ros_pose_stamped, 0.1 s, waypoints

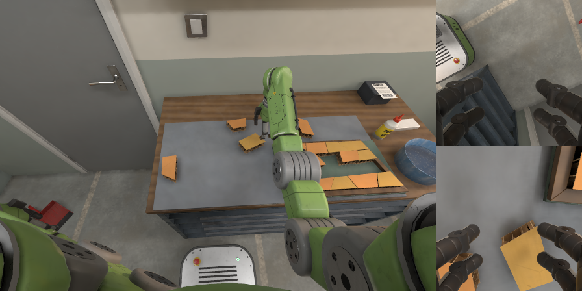R 603 -222 82, -1 -1 -100, -99 -13 1, 61, tips 18 -39 147, 18 38 147, -18 39 147, -18 -39 146. L 228 525 119, 0 0 -100, 48 87 0, 56, tips 18 36 146, 18 -36 146, -18 -36 147, -18 37 147. Base. Head -3 56. Camera 104 -2 713, 56 -3 -83, -5 -100 0
right_pose: {position: {x: 0.6030, y: -0.2217, z: 0.0815}, orientation: {x: 0.752, y: -0.659, z: -0.003, w: 0.007}}
right_gripper: {position: 0.0612}
right_thumb: {thumb_x: 0.0184, thumb_y: -0.0389, thumb_z: 0.1467}
right_index: {index_x: 0.0184, index_y: 0.0383, index_z: 0.1466}
right_middle: {middle_x: -0.0184, middle_y: 0.0395, middle_z: 0.1471}
right_ring: {ring_x: -0.0184, ring_y: -0.0393, ring_z: 0.1464}
left_pose: {position: {x: 0.2285, y: 0.5255, z: 0.1186}, orientation: {x: 0.250, y: 0.968, z: 0.000, w: 0.001}}
left_gripper: {position: 0.0556}
left_thumb: {thumb_x: 0.0184, thumb_y: 0.0356, thumb_z: 0.1465}
left_index: {index_x: 0.0184, index_y: -0.0360, index_z: 0.1464}
left_middle: {middle_x: -0.0184, middle_y: -0.0359, middle_z: 0.1466}
left_ring: {ring_x: -0.0184, ring_y: 0.0365, ring_z: 0.1469}
base: {forward: 0.0000, left: 0.0000, turn_left: 0.000}
head: {pan: -0.046, tilt: 0.980}

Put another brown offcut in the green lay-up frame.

right_pose: {position: {x: 0.6676, y: -0.1410, z: 0.0820}, orientation: {x: 0.758, y: -0.652, z: 0.001, w: -0.001}}
right_gripper: {position: 0.0610}
right_thumb: {thumb_x: 0.0184, thumb_y: -0.0387, thumb_z: 0.1467}
right_index: {index_x: 0.0184, index_y: 0.0389, index_z: 0.1467}
right_middle: {middle_x: -0.0184, middle_y: 0.0406, middle_z: 0.1462}
left_pose: {position: {x: 0.2285, y: 0.5255, z: 0.1185}, orientation: {x: 0.255, y: 0.967, z: 0.002, w: -0.002}}
left_gripper: {position: 0.0560}
left_thumb: {thumb_x: 0.0184, thumb_y: 0.0350, thumb_z: 0.1465}
left_index: {index_x: 0.0184, index_y: -0.0366, index_z: 0.1464}
left_middle: {middle_x: -0.0184, middle_y: -0.0362, middle_z: 0.1467}
left_ring: {ring_x: -0.0184, ring_y: 0.0367, ring_z: 0.1468}
base: {forward: 0.0000, left: 0.0005, turn_left: 0.000}
head: {pan: -0.031, tilt: 0.973}
